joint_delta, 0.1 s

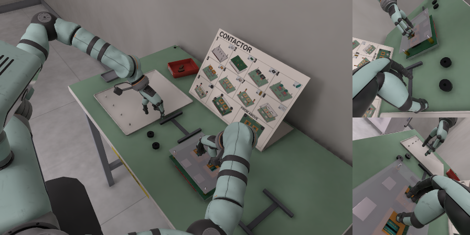R joints 82 40 -56 68 134 -89 -26, 574 -66 921, -6 0 -100, -5 100 0, 34, tips 14 15 104, 19 61 105, 4 61 105. L joints 115 77 -113 111 120 -33 -2, 513 182 943, 0 0 -100, -58 81 0, 33, tips 13 -8 105, 13 -71 106, 5 -37 62. Torso joints 199. Base. Camera 211 -488 1647, 36 61 -70, 86 -51 0

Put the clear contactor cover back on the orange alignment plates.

R499498500496499500497485t503537486i498476491m501487496 Lt500500500i500500500m500500500 B500500500
